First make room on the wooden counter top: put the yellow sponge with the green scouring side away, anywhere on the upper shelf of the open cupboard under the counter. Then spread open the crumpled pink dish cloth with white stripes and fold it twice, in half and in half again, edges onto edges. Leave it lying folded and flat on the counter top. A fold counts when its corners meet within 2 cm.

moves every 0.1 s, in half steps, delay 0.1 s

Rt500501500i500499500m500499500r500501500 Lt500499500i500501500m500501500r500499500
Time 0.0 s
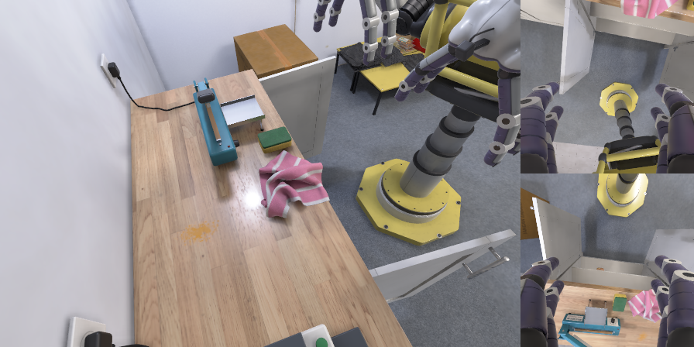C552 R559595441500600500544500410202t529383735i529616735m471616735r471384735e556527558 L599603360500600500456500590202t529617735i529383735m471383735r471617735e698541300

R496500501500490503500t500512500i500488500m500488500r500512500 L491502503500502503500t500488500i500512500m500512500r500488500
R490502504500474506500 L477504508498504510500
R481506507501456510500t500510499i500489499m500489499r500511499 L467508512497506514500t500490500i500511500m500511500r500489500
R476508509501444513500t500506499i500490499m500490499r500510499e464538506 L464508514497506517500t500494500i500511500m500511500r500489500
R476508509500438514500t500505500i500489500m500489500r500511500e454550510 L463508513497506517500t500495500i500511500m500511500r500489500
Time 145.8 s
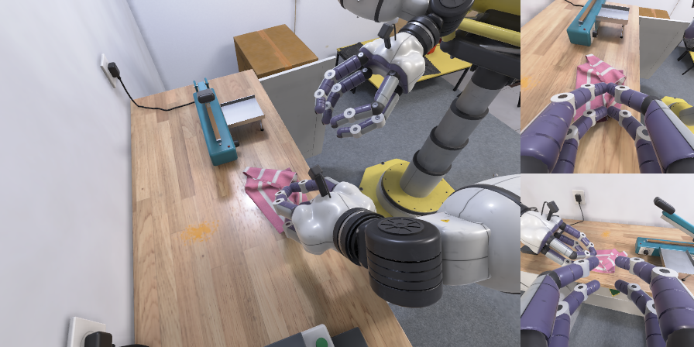C552 R538612375425550457450500587033t530471734i529529734m471529735r471471735e520553494 L513641335469567568589496545000t529508735i529489736m471490735r471511736e651592312

L500478500i500545474
L496466498500492503500m500539477
L492460497500482503500
L489462494501474504500m500540477
L486460494501468507500
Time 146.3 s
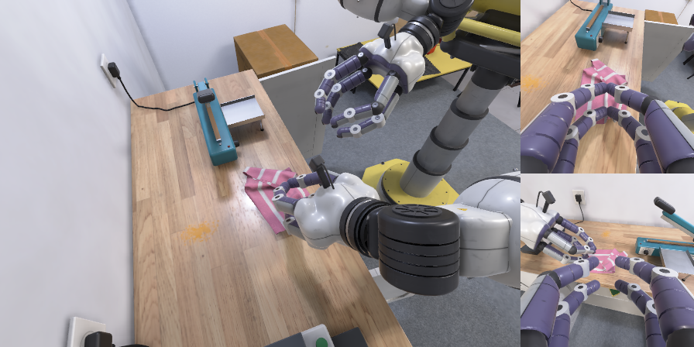C552 R538612375425550457450500587033t530471734i529529734m471529735r471471735e520553494 L511634334463567564585497553000t529508735i529489736m471491734r471509735e655592307

L487464495503468509500
L490466495504470507500e560506447
L494480497504480504500t500502500i500501499m500499501r500500499e539500466
L499490499504492504500r500501500
Lt500502499i500500499m500498500
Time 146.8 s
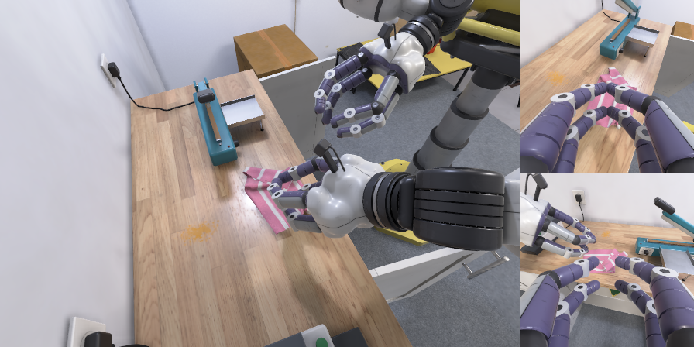C552 R538612375425550457450500587033t530471734i529529734m471529735r471471735e520553494 L507627333446565553570500571000t529510735i529489736m471490735r471511735e668592293

Lt500496497i500507496m500505497r500493497
Lt500497498i500505497m500504497r500495497
Li500505498m500505498r500495498
Lt500499499i500503498m500503498r500497498
Lt500507500i500495500m500494500r500506500
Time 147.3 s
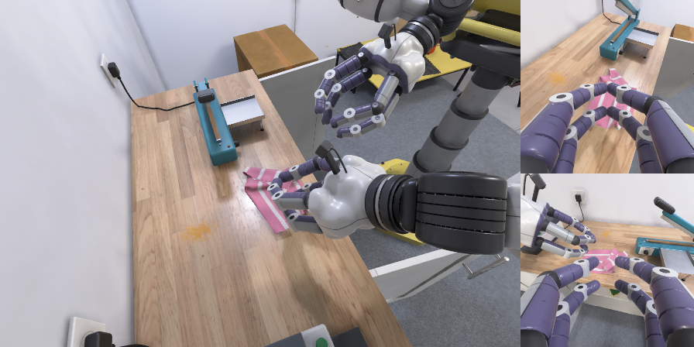C552 R538612375425550457450500587033t530471734i529529734m471529735r471471735e520553494 L507627333445564554570500571000t529511734i529489735m471489734r471511735e669593292

Lt500518500i500483500m500483500r500517500
Lt500521500i500479500m500479500r500521500
hold
hold
Lt500501500i500498500
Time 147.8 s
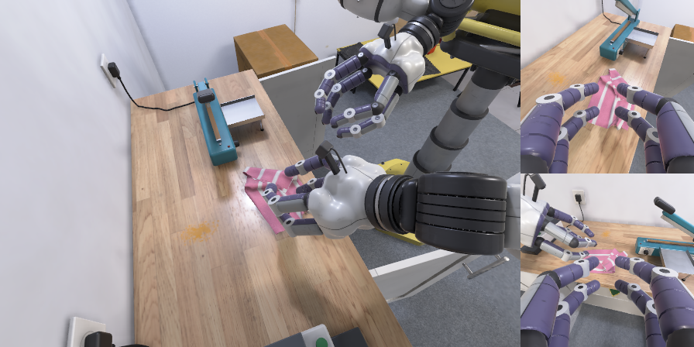C552 R538612375425550457450500587033t530471734i529529734m471529735r471471735e520553494 L507627333445564554570500571039t529533734i529468735m471469734r471531734e669593292

hold
Lt500499500m500501500r500499500
hold
Lt500498500i500501500
hold
L504504502
L514514506
L524522508499498501500
L527524508499496501500
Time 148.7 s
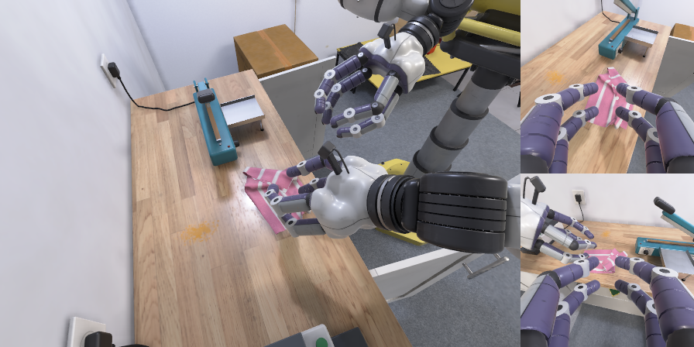C552 R538612375425550457450500587033t530471734i529529734m471529735r471471735e520553494 L509629334445564554570500571037t529531734i529468735m471468734r471532734e671594291

L528520509
L527520511
L522520506501500499500
L511510503
hold
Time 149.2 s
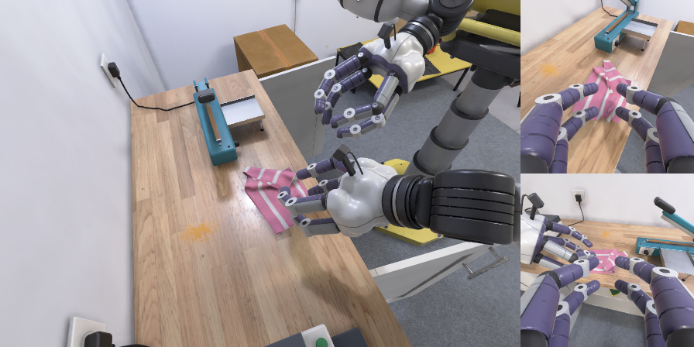C552 R538612375425550457450500587033t530471734i529529734m471529735r471471735e520553494 L516634336443564552568501574037t529531734i529468735m471468734r471532734e679599286

hold
hold
L501512499
L501522499
L500530497499502501500
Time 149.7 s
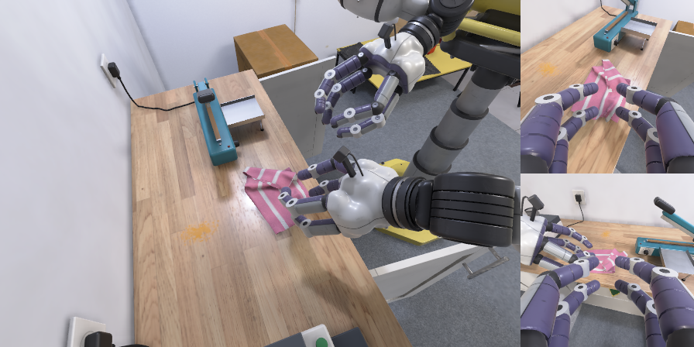C552 R538612375425550457450500587033t530471734i529529734m471529735r471471735e520553494 L516635336444564552568500573037t529531734i529468735m471468734r471532734e679599286

L500528497
L500528497500502500500
L500524497
L500516500
L500508500m500500501
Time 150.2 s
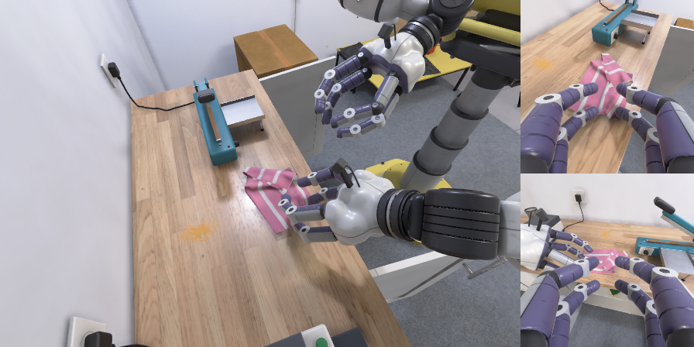C552 R538612375425550457450500587033t530471734i529529734m471529735r471471735e520553494 L516642335444564553570501572037t529531734i529468735m471468734r471532734e679603286

hold
Lr500500501
Lt500507501i500493500m500493501r500507501
L499508499t500519500i500482500m500478500r500522500
L496508496t500529500i500471500m500462499r500538500
L496508496500502500500t500523500i500476500m500461498r500540499
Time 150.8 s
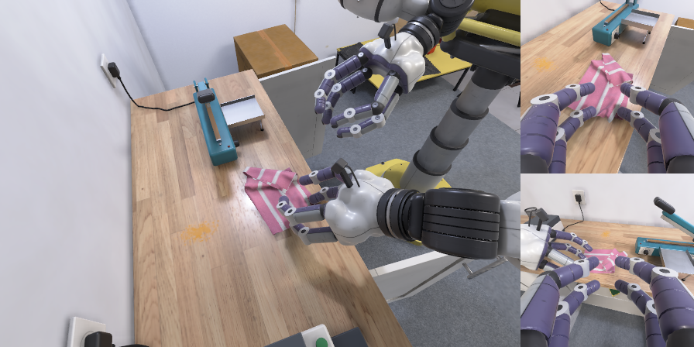C552 R538612375425550457450500587033t530471734i529529734m471529735r471471735e520553494 L516642335444564553569501572062t529545735i529457735m471457734r471541734e679603286

L496508498m500470498r500533499
L496508498m500484498r500522499
L494506497m500494500
L494506497m500501501r500506500
L494506497m500505501r500500501
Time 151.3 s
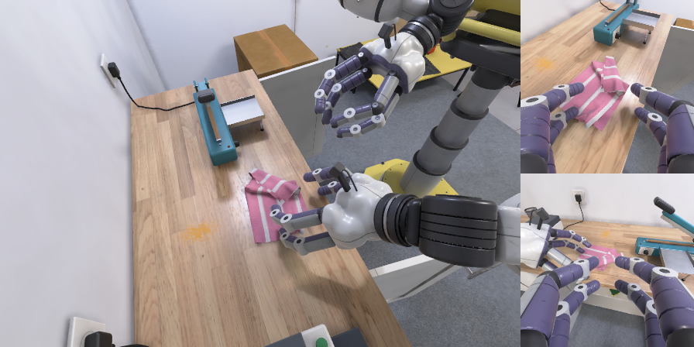C552 R538612375425550457451500587033t530471734i529529734m471529735r471471735e520553494 L515642333445564554570500571099t529562735i529438735m471421733r471578733e678603288

L494506497m500508501r500496501
L494506497m500510501r500492502
L494506497m500511501r500488502
L495506494m500511501r500487502
L495508494m500509501r500486501
